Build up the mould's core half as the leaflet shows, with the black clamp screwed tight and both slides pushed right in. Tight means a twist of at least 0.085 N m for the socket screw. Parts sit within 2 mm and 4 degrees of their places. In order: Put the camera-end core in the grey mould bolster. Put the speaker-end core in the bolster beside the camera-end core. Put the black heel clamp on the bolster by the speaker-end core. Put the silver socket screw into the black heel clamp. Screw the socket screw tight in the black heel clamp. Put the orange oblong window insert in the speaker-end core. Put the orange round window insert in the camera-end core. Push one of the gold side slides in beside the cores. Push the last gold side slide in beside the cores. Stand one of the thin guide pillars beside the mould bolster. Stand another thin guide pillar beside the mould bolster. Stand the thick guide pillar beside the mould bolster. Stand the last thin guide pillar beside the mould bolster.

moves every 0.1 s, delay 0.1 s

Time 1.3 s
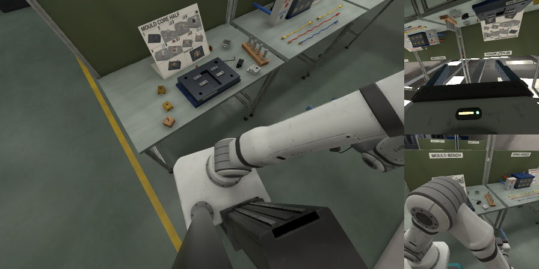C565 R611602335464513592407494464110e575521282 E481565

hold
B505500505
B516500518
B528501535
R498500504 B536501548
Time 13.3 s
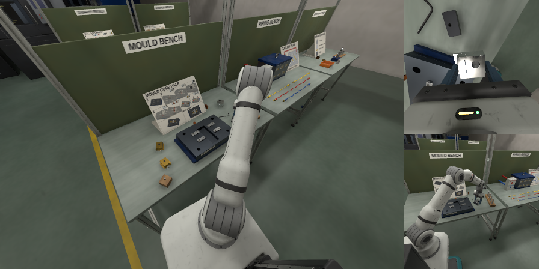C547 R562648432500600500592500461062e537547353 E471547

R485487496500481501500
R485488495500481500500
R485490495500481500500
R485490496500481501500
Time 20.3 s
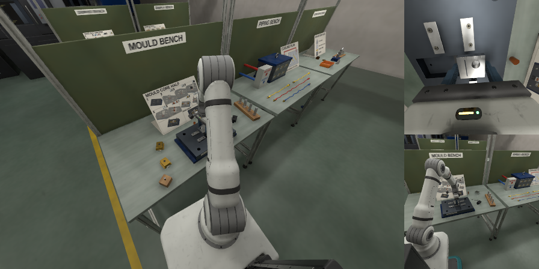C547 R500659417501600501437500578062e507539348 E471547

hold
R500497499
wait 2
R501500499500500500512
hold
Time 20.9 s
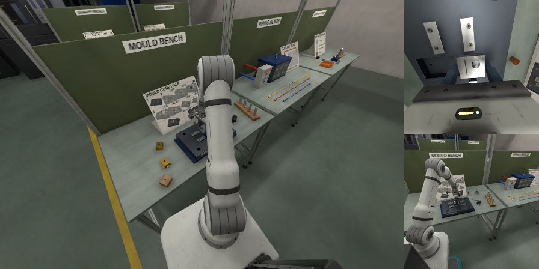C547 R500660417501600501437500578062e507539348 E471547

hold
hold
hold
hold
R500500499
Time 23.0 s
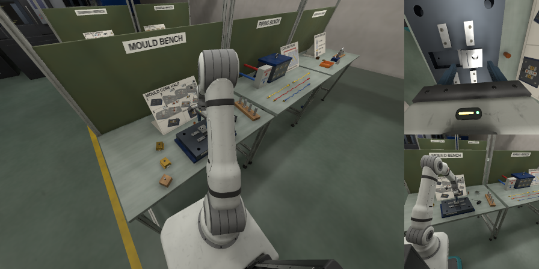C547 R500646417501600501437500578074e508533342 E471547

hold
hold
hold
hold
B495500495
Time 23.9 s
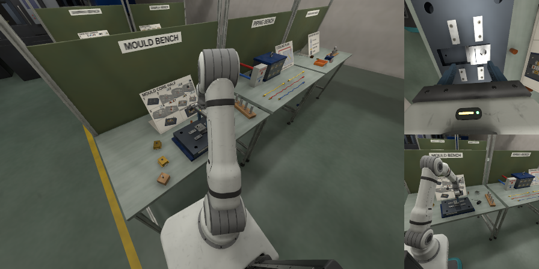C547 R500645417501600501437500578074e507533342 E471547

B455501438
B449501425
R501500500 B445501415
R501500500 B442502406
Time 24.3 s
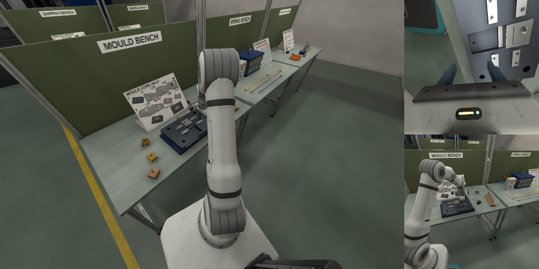C547 R501645417501600501437500578074e506533343 E471547

R501500500 B440503397
B440503393
R500500500 B442503391
B444505389
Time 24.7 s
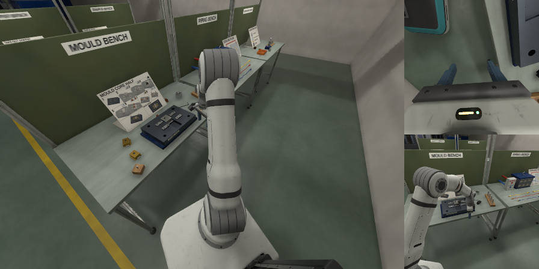C546 R501645417501600501437500578074e505533344 E471547

B448506391
B454505401
B460505408
R500501502 B466507423
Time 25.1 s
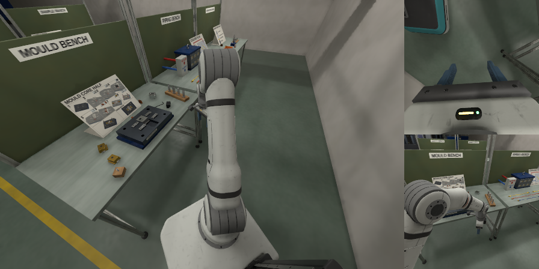C547 R501645417501600501437500578074e505533343 E471547

B474506439
R498500500 B483505455
R499503502 B490506472
R497500499 B498506481
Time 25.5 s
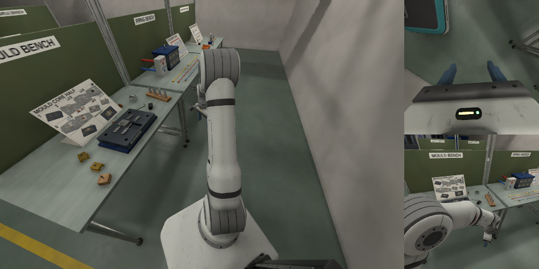C547 R501645417500600501437500578074e507533341 E471547

B505506483
B511505477
B518505467
B524504455
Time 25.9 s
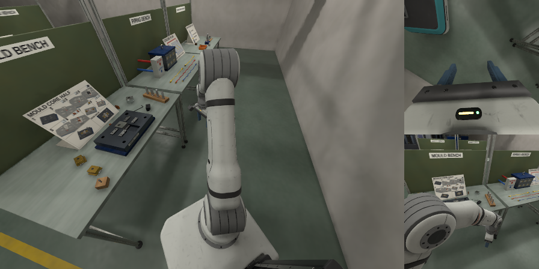C547 R501645417501600501437500578074e508533340 E471547

B529503442
R501501501 B534501429
B539499418
R501500500 B544497410
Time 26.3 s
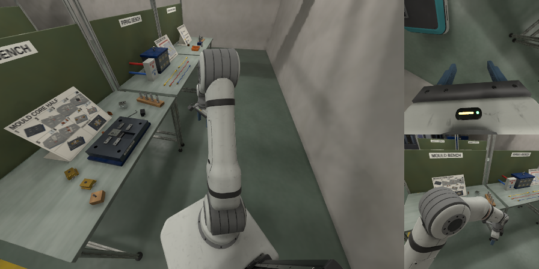C547 R501645417501600501437500578074e508533340 E471547

B549495405
B551493402
B553491402
R501499500 B555487407
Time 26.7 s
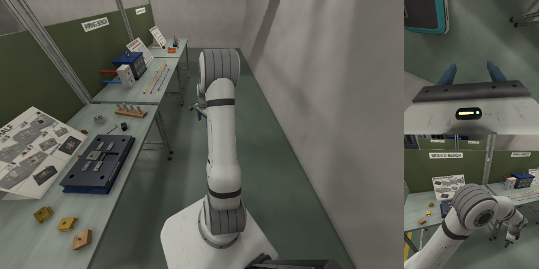C547 R501645417501600501437500578074e508533339 E471547

B555485415
B553485423
B552482433
R500500500 B550479445
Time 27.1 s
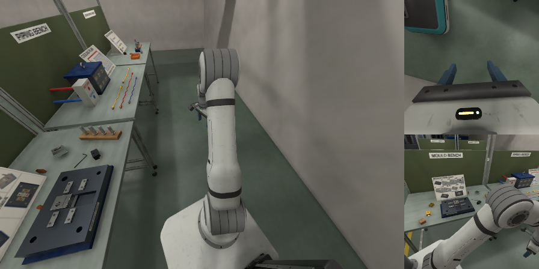C546 R501644417501600501437500578074e509533339 E471547

B545479448
B542477453
R500500500 B537474461
R500501501 B532473465
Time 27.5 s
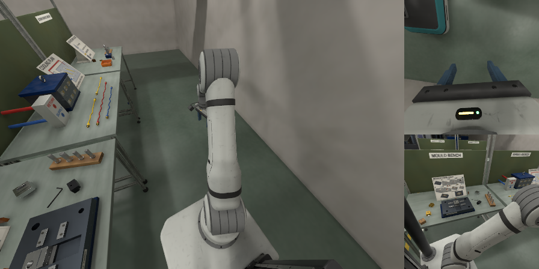C547 R501645417501600501437500578074e509533339 E471547

B528472470
B522470478
R500500500 B517470485
B511469493
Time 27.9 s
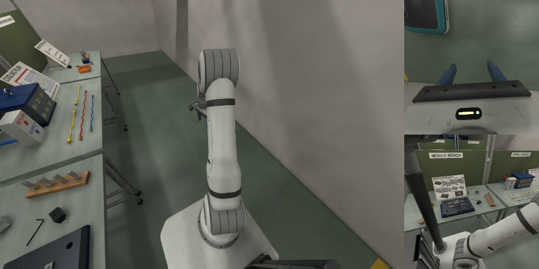C547 R501645417501600501437500578074e508533340 E471547

B505467502
B501467510
R500499498 B502467515
B504467522
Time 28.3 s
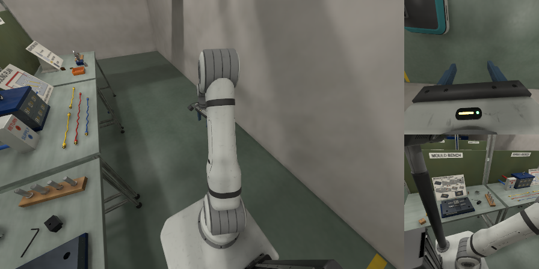C547 R501645417501600501437500578074e508533341 E471547

R499500501 B508467534
R499500500 B512468549
R499500500500499500500 B515469566
R498500500 B518470582
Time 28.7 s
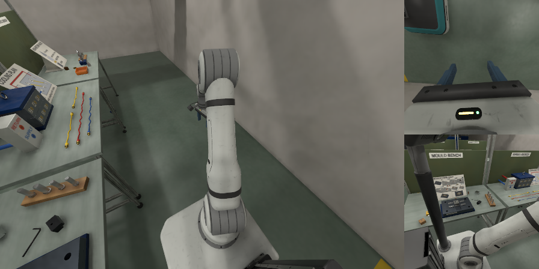C547 R500645417501600501437500578074e509533341 E471547

R498500500 B521472595
B523473607
R499500500 B526476618
R498500500 B528479626
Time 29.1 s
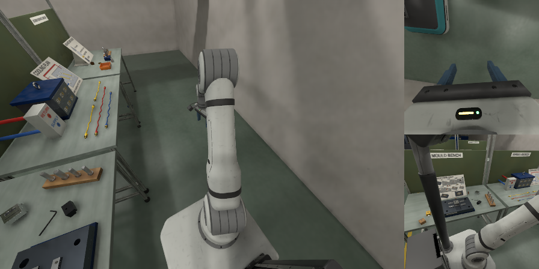C547 R500645417501600501437500577074e510533340 E471547

B529481633
B529484641
B529488645
R499500499 B529492645
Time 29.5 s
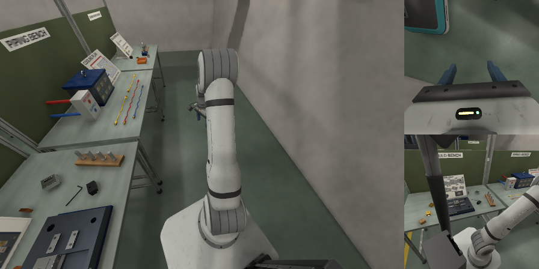C547 R500645417501600501437500577074e510533340 E471547

B531497645
B532501647
B533505646
B533508640
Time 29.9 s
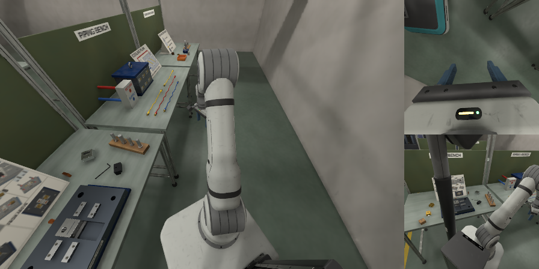C547 R499645417501600501437500577074e511533340 E471547

R499500500 B532511633
R500499499 B532515618
B531519598
R501500500 B529522585
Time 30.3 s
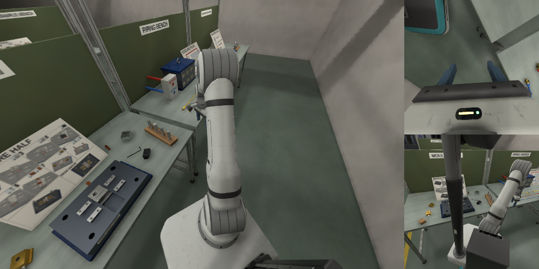C547 R499645417501600501437500577074e511533340 E471547

B527525570
R500500500 B525528558
B521529551
R502500500 B518531540
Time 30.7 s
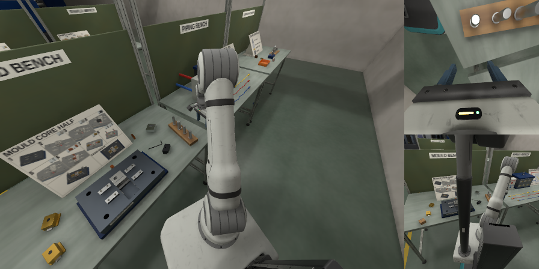C547 R500645417501600501437500577074e510533340 E471547

R501500500 B514533531
R501500500 B510534523
B507535513
B503536502
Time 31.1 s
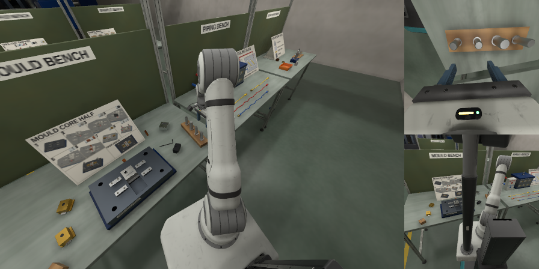C547 R500645417501600501437500577074e509533341 E471547

R500500500
R502499499500501500500
hold
hold
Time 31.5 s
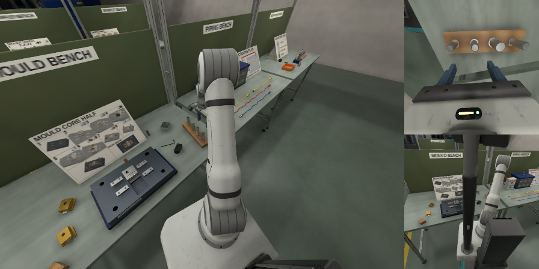C547 R500645417501600501437500578074e508533341 E471547

hold
hold
hold
hold
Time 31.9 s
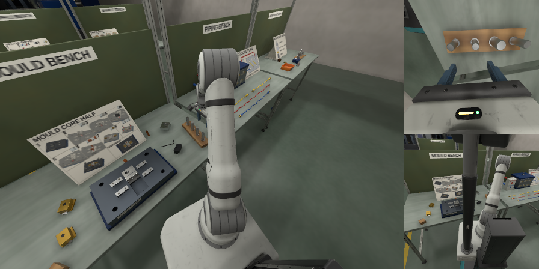C547 R500645417501600501437500578074e508533341 E471547

R492499504504497501500 B500500500
R482497508509494501500
R472497514512492501500
R465496514515490502500
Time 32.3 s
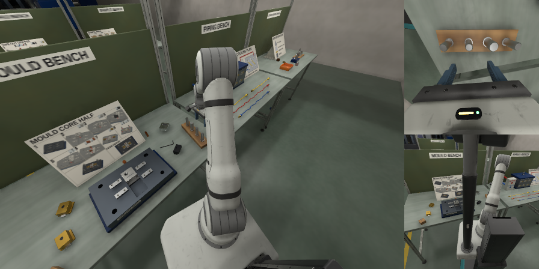C547 R495645419500600509433493574074e507532339 E471547

R459495516516488503500
R455497518515486502500
R451498519512485501500
R448499519510484501500
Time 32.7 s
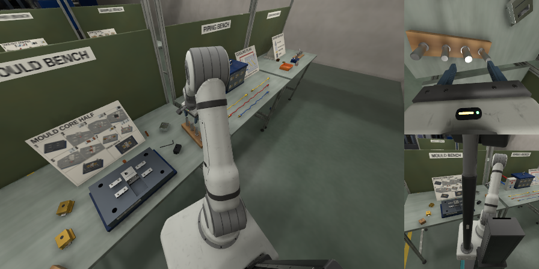C547 R477643426493595529421477557074e501531337 E471547

R447501520506484500500
R447504519501484498500
R449507517496484496500
R452510515492485494500
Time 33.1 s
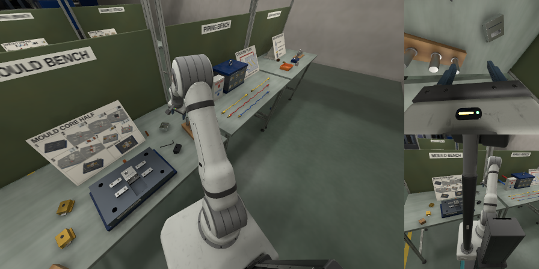C547 R455644434488594532410476536074e492537342 E471547

R458513512488487493500
R463516510487488493500
R469522508486489493500
R473528507486491493500
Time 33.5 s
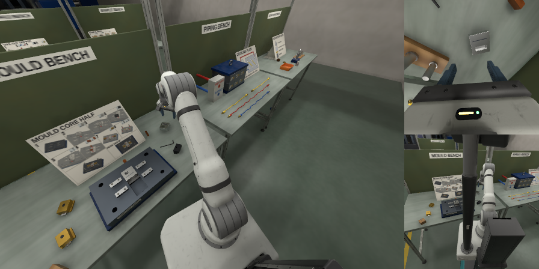C547 R438650439494599513403491520074e480553353 E471547

R481530505490494495500
R489527502495496498500
R497515500
R500505500500500500500
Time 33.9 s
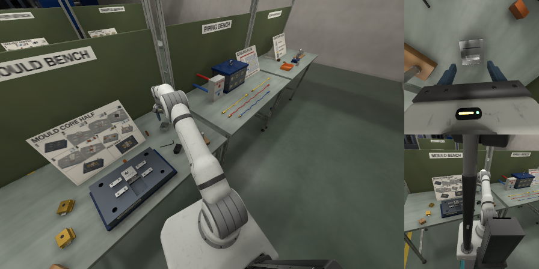C547 R431662440500600500401500513074e472573362 E471547

R501500501
hold
R501499500
hold
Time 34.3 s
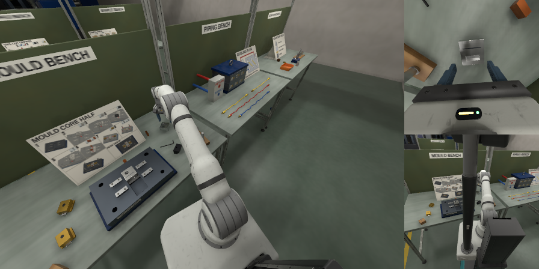C547 R431662441500600500401500513074e471575362 E471547

hold
R499507499
R497513498500499500500
R497516498
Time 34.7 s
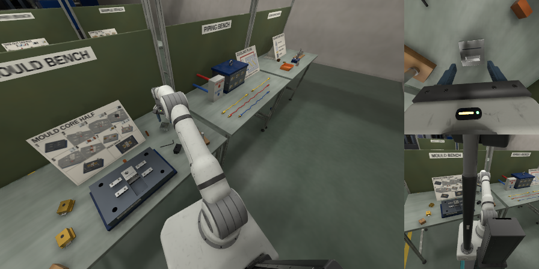C547 R430664441500600500401500513074e471575363 E471547

R499513499
R500508500
R500503500
hold
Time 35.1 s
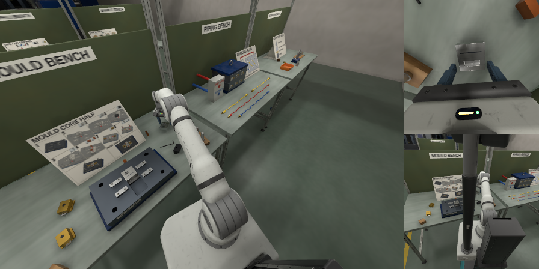C547 R430669440500600500401500512074e470577363 E471547

hold
R500499500500500500460
R500500500500500500460
R500500500500500500460
R500500500500500500460
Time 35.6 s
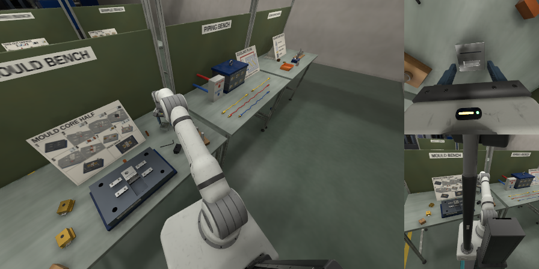C547 R430669440500600500401500512071e470578363 E471547

R500499500500500500460
R501500500500500500490
R501500500500500500490
R501500500500500500490
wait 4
R500489496500502500500
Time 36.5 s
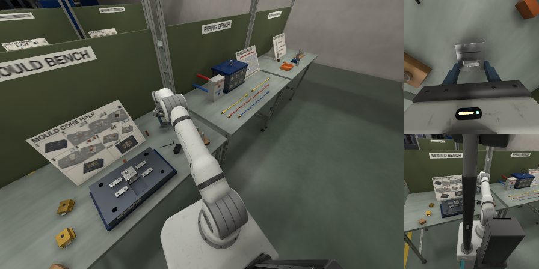C547 R430669440500600500401500512058e470578363 E471547

R500479491500505500500
R498470480500510500500
R497468469499515500500
R497473464499518501500
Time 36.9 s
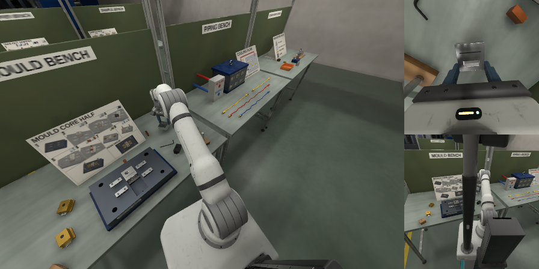C547 R430662434500600500403500523058e471570360 E471547

R497479463499519501500
R498483463499519500500
R497484463498519500500
R497485463498519500500
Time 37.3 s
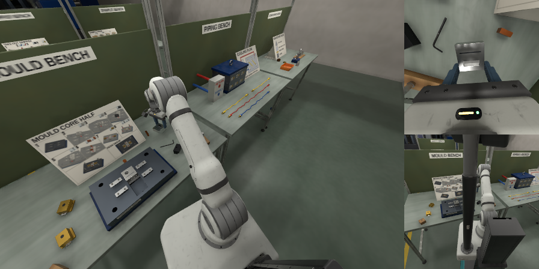C547 R428655419500600500413499549058e472555350 E471547

R497486463499519500500
R497487463499519500500
R498488463499519500500
R498489463498519500500
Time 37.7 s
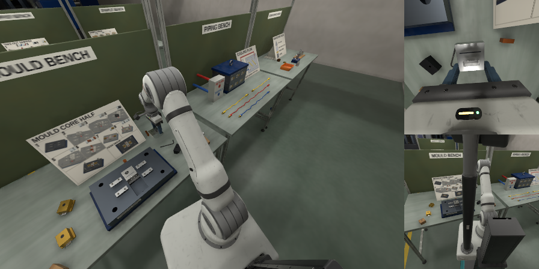C547 R427650404499600499430500571058e473544340 E471547

R497489463498519500500
R497490463499519501500
R497490463499518501500
R498490463499518500500
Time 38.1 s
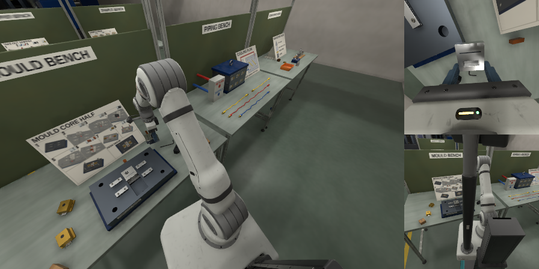C547 R426648388499600499453500588058e474536331 E471547

R497491463499519500500
R497492463498519500500
R497492464498519500500
R498492464499519500500
